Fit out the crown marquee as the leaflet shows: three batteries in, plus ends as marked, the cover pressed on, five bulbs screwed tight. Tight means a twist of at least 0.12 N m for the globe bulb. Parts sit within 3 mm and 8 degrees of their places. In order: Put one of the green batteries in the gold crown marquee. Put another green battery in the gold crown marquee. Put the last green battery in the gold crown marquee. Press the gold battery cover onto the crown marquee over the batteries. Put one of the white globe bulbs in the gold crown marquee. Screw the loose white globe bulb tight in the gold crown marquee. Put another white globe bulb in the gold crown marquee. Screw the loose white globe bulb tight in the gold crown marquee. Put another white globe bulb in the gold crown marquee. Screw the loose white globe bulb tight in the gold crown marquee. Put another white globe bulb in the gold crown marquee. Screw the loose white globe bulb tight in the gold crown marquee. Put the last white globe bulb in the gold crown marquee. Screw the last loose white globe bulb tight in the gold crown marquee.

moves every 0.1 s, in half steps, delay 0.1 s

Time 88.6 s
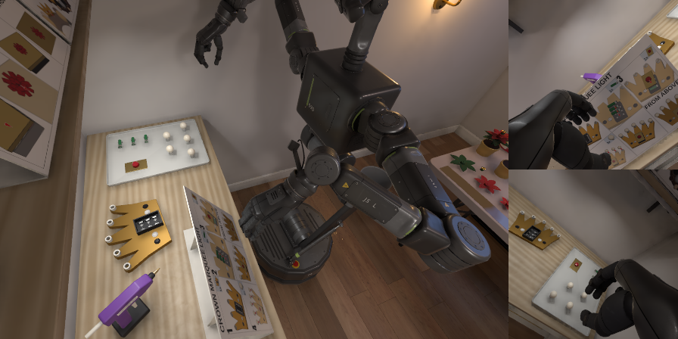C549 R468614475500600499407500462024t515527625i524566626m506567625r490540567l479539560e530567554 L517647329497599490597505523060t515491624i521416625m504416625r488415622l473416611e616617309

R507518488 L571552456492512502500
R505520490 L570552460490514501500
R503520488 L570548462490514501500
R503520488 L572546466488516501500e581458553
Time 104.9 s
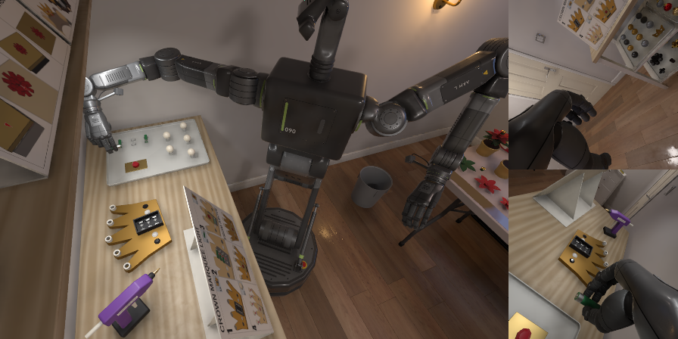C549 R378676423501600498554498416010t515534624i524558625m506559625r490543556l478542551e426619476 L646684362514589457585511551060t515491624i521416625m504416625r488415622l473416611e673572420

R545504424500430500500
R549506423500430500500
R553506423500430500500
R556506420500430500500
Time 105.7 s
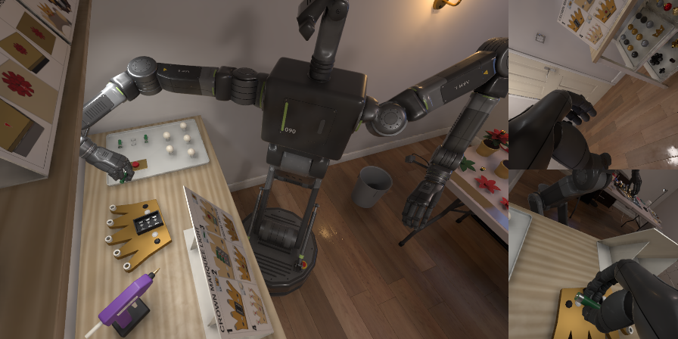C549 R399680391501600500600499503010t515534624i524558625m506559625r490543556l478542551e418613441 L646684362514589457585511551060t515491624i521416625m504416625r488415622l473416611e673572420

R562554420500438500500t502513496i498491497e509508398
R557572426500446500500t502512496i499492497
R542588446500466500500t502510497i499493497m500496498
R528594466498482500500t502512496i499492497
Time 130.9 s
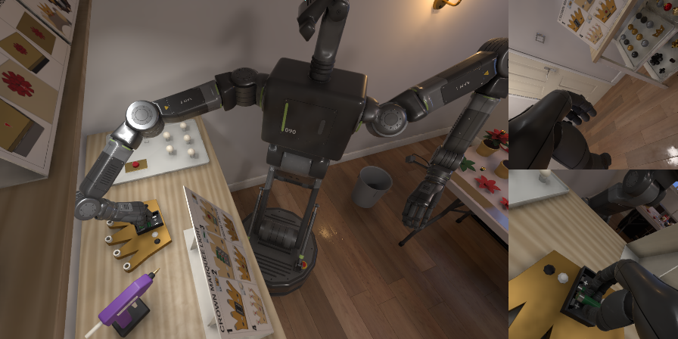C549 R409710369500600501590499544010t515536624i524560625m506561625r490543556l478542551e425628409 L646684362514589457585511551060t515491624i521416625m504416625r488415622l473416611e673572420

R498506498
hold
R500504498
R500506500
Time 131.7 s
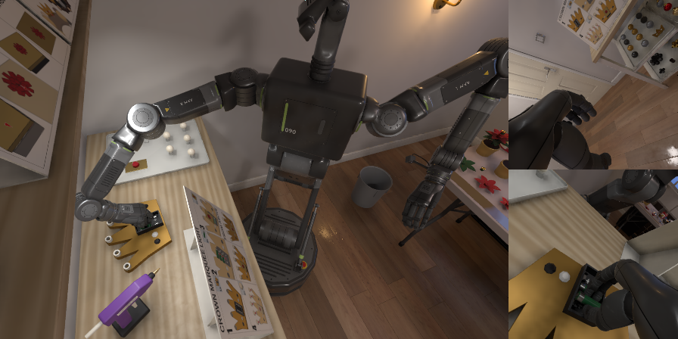C549 R409713369500600501590499543010t515536624i524560625m506560625r490543556l478542551e425629409 L646684362514589457585511551060t515491624i521416625m504416625r488415622l473416611e673572420

hold
R500502500
hold
R500500498t502512496i499494498m500497500
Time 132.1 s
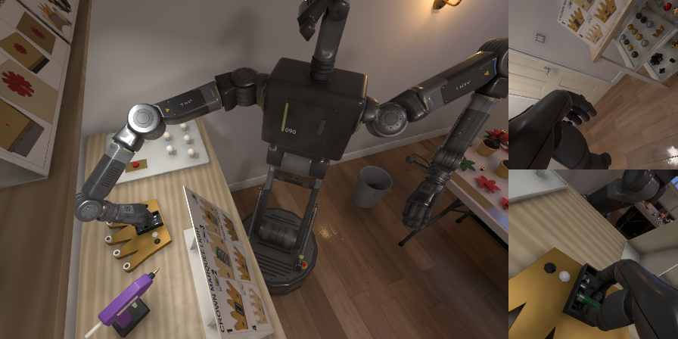C549 R409713369500600500590499543010t515536624i524559625m506560625r490543556l478542551e425630409 L646684362514589457585511551060t515491624i521416625m504416625r488415622l473416611e673572420

Ri499493498
hold
hold
hold
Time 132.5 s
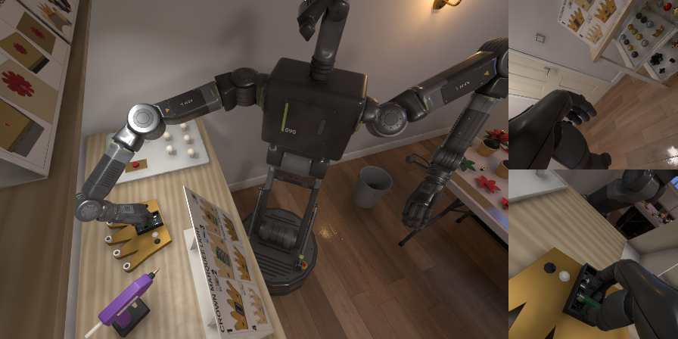C549 R409713369500600501590499543009t515536624i524559625m506560625r490543556l478542551e426630409 L646684362514589457585511551060t515491624i521416625m504416625r488415622l473416611e673572420

hold
R500500500t501510497i498494498
R500498500t500504499i499498500m500499500
R498492498t500499500i500501500m500501500
R498486498t500499500i501501500m500502500
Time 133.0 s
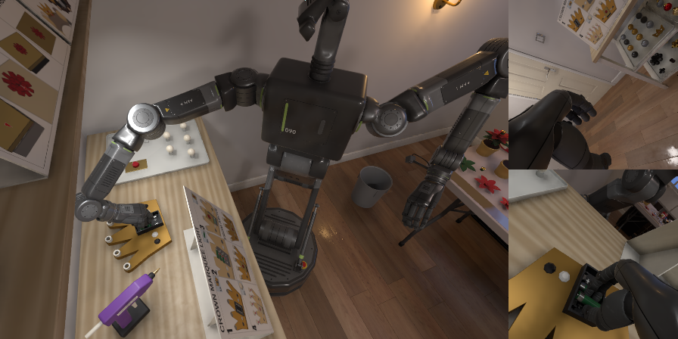C549 R409712369500600501590499543011t515535625i524561626m506561626r490543556l478542551e425629409 L646684361514589457585511551060t515491624i521416625m504416625r488415622l473416611e673572420

R498482498t500498500i501502500m500502500
R498482498t500498500i500502500m500502500
R498488496
Ri499500500m500499500r500499504l501499503
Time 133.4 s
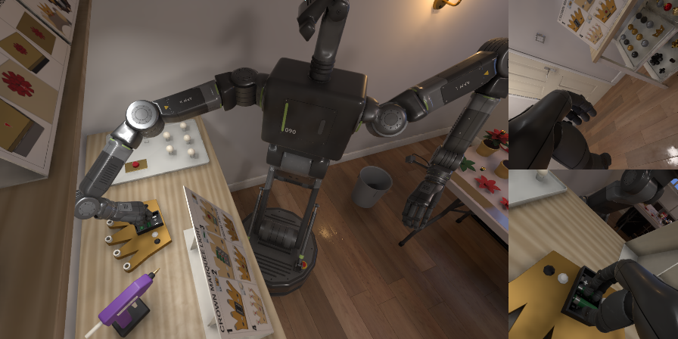C549 R408709369500600500590500543016t515532625i524563626m506563626r490543556l478542551e425628410 L646684362514589457585511551060t515491624i521416625m504416625r488415622l473416611e673572420

Rt500499500l500499503
Rr500498507l501498506
Rr500499504l500499503
Rt500506500i500494500m500494500r500499506l501499505
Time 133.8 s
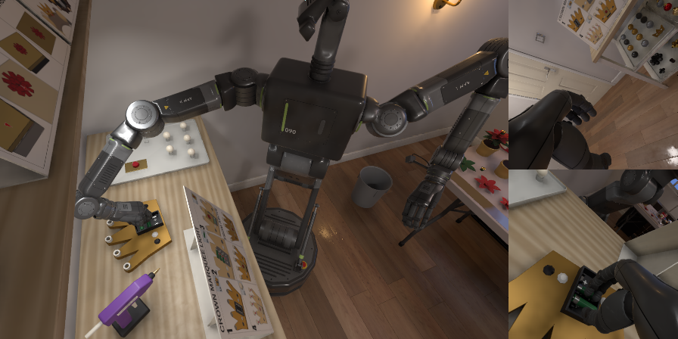C549 R408709368500600501590499543015t515532625i524562626m506562626r490541563l478540556e425628410 L646684362514589457585511551060t515491624i521416625m504416625r488415622l473416611e673572420

hold
R500502498i500493499m500494499
R500504500t500505499i500493499m500494499
R500508500t500505500i500494500m500494500
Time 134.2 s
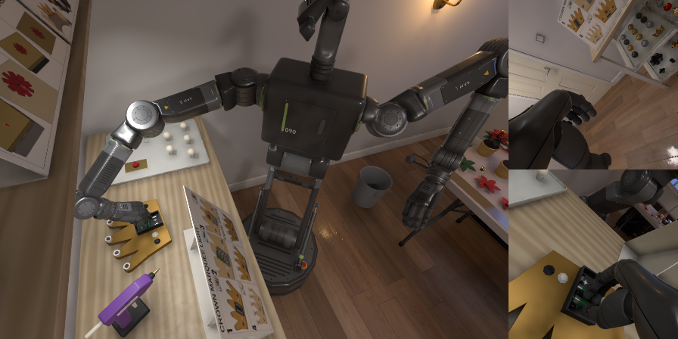C549 R408710369500600501590499543002t515538624i524554625m506555625r490540566l479539559e425628410 L646684362514589457585511551060t515491624i521416625m504416625r488415622l473416611e673572420

R500510498m500496500
R502510498t500501500i499499500m500499500
R500510498t500506498i499496499m500497499r500500499
R500512498t501511496i499494498m500495498r500500497l500500498
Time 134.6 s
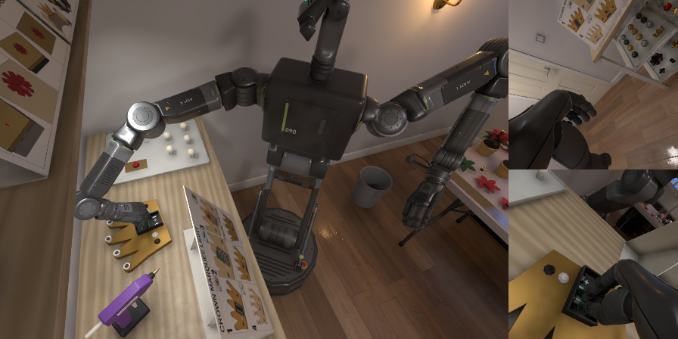C549 R409711369500600501590499543000t515541625i524551626m506551625r490540566l479539559e425629409 L646685362514589457585511551060t515491624i521416625m504416625r488415622l473416611e673572420

R499514496t501515494i498492497m499493497
R499516496t501513495i498494497r500500497l501500497
R498514496t501513495i498494497r500500497
R498500496500500500500t501508497i499495498m500496499r500500497l501500498
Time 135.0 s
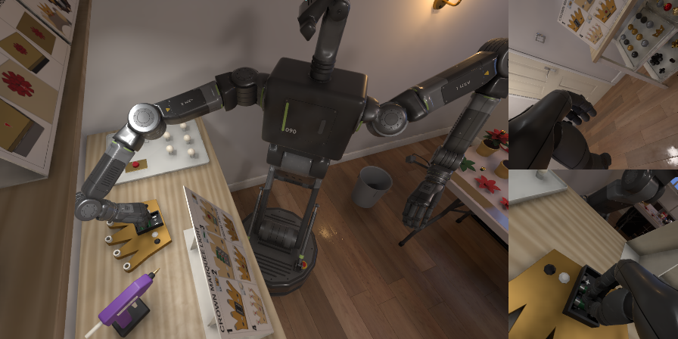C549 R409712369501600501590499543000t515543624i524549625m506550624r490540562l479539556e426630409 L646685362514589457585511551060t515491624i521416625m504416625r488415622l473416611e673572420

Rt501506498i499497499m500497500r500500497l500500498
Rm500497499r500501498l500501498
Rt501507497m500496498
Rt501509497i498495498l500501499
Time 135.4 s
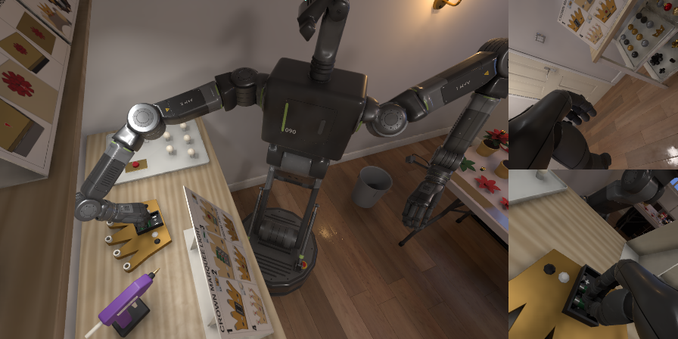C549 R409712369501600501590499543000t515543624i524550625m506550625r491541559l479541554e425630409 L646684362514589457585511551060t515491624i521416625m504416625r488415622l473416611e673572420

Rt501510497m500495498r499501499
R498494496t501509497i499496498m500496498
R498476496t501501499i500503500m500503500r500500502l500500502
R500450502500502500500t500490500i501512501m500512500r500498503l500499504
R502422512500504500500t500485501i501512500m500515501r500499506
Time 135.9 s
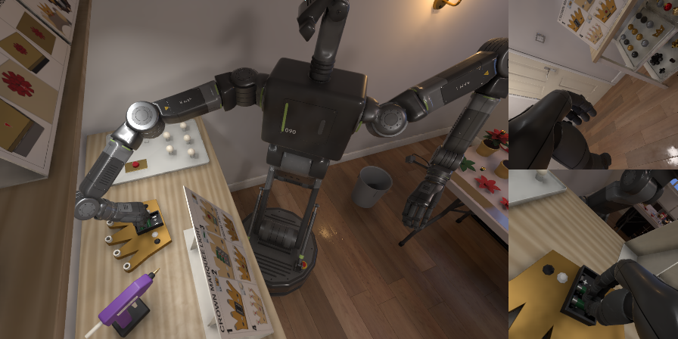C549 R409707369501600501590499543000t515541623i524554626m507554625r490541561l479540555e424626411 L646684361514589457585511551060t515491624i521416625m504416625r488415622l473416611e673572420

R504406528500514500500i500512500m500512501
R501406556500530500500t500492500r500501503l500500502e467444605
R498414583500548498500r500500502
R499432601500560498500r500500501
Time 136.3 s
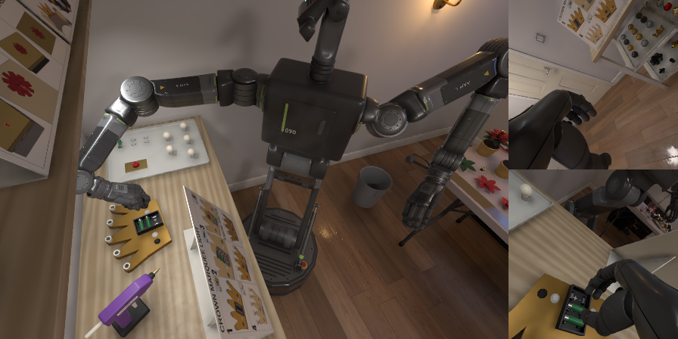C549 R409686382500600500598500519024t515528624i524566626m507566626r490540566l478540559e418616433 L646685361514589457585511551060t515491624i521416625m504416625r488415622l473416611e672572420

R499446607500566498500
R501462605502570498500l501499501
R501472603502572498500
R501480601502572498500
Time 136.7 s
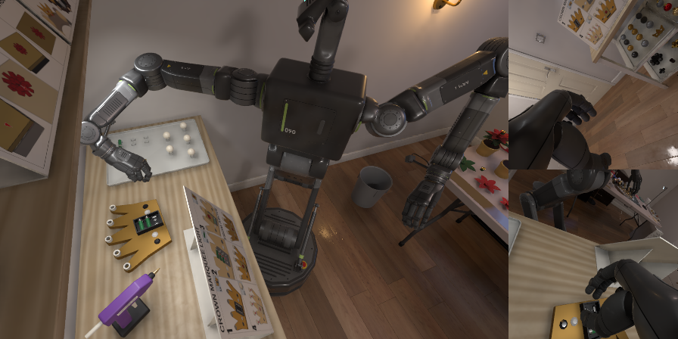C549 R409679404501600500595499469024t515527624i524566626m507566626r490540566l479539560e422617467 L646684362514589457585511551060t515491624i521416625m504416625r488415622l473416611e672572420

R498484597500570498500
R494488594500570498500
R485492589500570498500e576520605
R479494585500572500500e578518593
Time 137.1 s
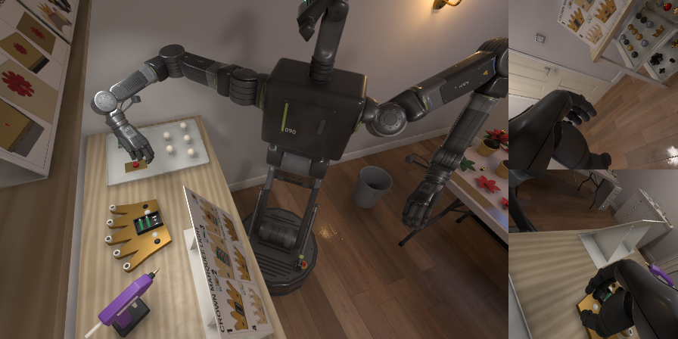C549 R408677424501600498567498426024t515527624i524566626m507566626r490540566l479539560e437621493 L646684362514589457585511551060t515491624i521416625m504416625r488415622l473416611e673572420

R472496580500572500500e574510577
R463498577500570500500e568508562
R455498574500570500500
R447500571500570500500
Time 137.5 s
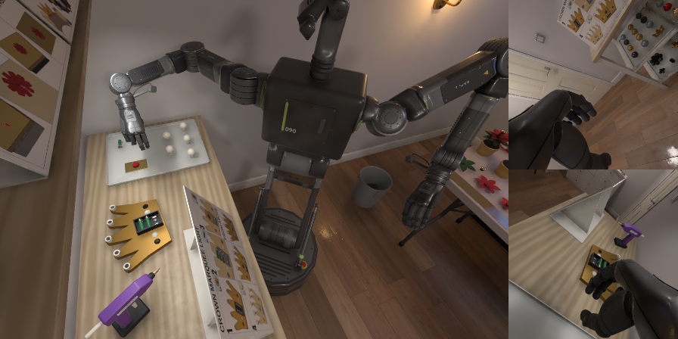C549 R401676439501600498528498404024t515527624i524566626m507566626r490540566l479539560e451623506 L646684362514589457585511551060t515491624i521416625m504416625r488415622l473416611e673572420

R442502570502570500500
R436504567500570500500
R431506561500572500500
R424508556500572500500
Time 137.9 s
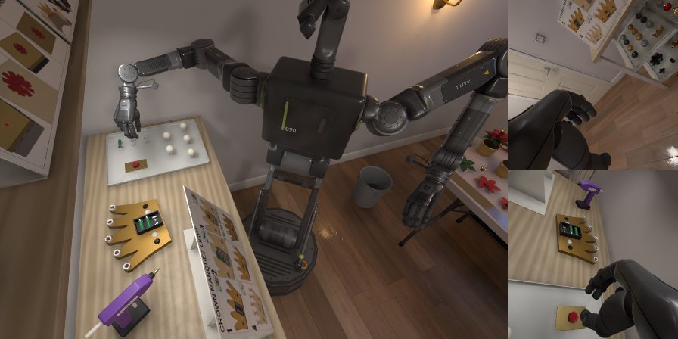C549 R387677453500600497477498403024t515527624i524566626m507566626r490540566l479539560e458622511 L646684362514589457585511551060t515491624i521416625m504416625r488415622l473416611e673572420

R420510550500570502500
R414516551502570502500
R410524552502570502500
R406538554500568502500
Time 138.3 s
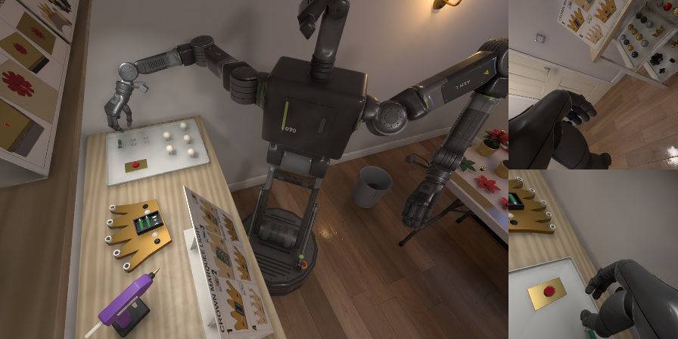C549 R367682467499600497427498431024t515527624i524566626m507566626r490540566l479539560e456619510 L646684362514589457585511551060t515491624i521416625m504416625r488415622l473416611e673572420

R410556554500564502500
R419576547502558502500
R436588536502546502500
R458596521502528502500
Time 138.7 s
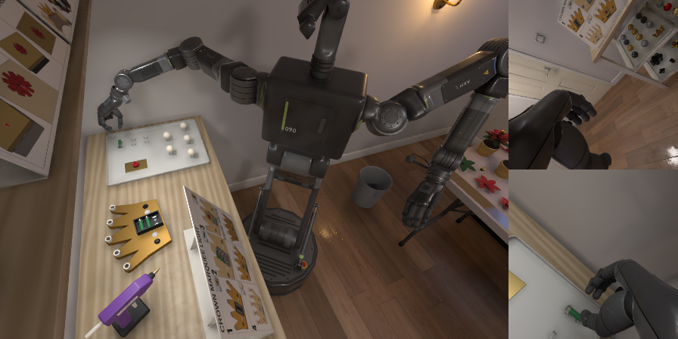C549 R353696476499600498408498460024t515527624i524566626m507566626r490540566l479539560e446621502 L646684362514589457585511551060t515491624i521416625m504416625r488415622l473416611e673572420

R477590511
R492570501502502502500
R499546496
hold
